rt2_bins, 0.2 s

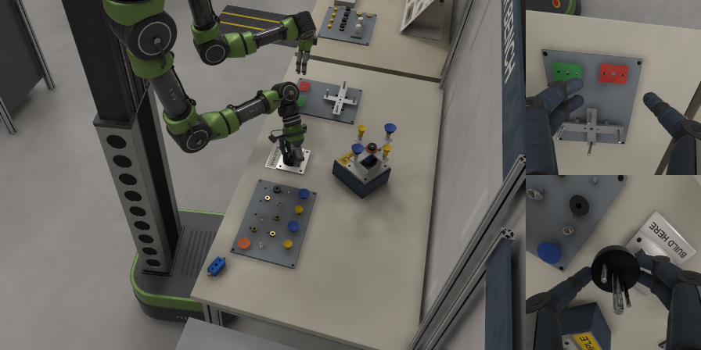R 430 -1 99, 0 -1 -100, -56 83 -1, 48, tips 0 -31 144, 12 33 147, -12 34 147. L 439 476 128, 0 0 -100, 17 99 0, 71, tips 0 45 146, 12 -43 147, -12 -43 147. Base. Camera 465 -1168 1374, -7 64 -76, 99 12 1

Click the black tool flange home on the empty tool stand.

0 131 153 123 128 128 148 188 128 128 128 128 128 128 128 128 128 128 128 128 128 128 128 110 128 128 128 128 128 128 128 128 128 128 128 128
